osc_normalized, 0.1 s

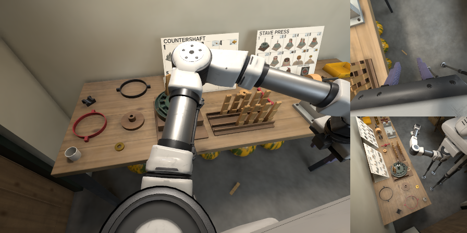R 332 -518 996, -5 -35 -94, -99 13 1, 44. Base. Camera 245 -20 1418, 63 -17 -76, -26 -96 0

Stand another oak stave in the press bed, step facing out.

[-0.065, -0.088, -0.129, -0.045, 0.004, 0.079, 0.21, 0.000, 0.000, 0.000]
